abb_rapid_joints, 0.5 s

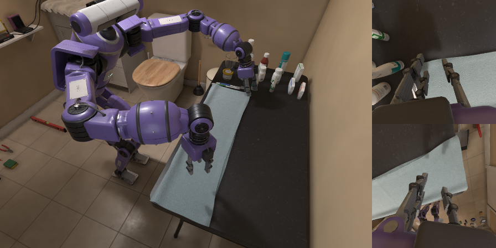R joints 113 78 -71 78 -85 92 -118, 689 -330 165, 0 -1 -100, -57 -82 0, 44. L joints 112 74 -83 74 88 -62 29, 782 322 81, 33 0 -94, 0 -100 0, 44. Torso joints 304. Camera 811 -735 833, -26 64 -72, 93 38 0
T_ROB_R: MoveAbsJ [113.1,77.6,-71.3,77.7,-84.6,92.1,-118.3], vmax, fine, tool0;
T_ROB_R: g_MoveTo 44.1;
T_ROB_L: MoveAbsJ [111.6,73.6,-83.4,74.4,88.1,-61.7,29.0], vmax, fine, tool0;
T_ROB_L: g_MoveTo 43.9;
Set_torso [304.0];

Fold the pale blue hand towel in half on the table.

T_ROB_R: MoveAbsJ [113.3,77.6,-71.2,77.8,-84.6,92.2,-118.2], vmax, fine, tool0;
T_ROB_L: MoveAbsJ [117.3,79.1,-84.0,94.4,89.3,-72.1,43.4], vmax, fine, tool0;
Set_torso [302.6];
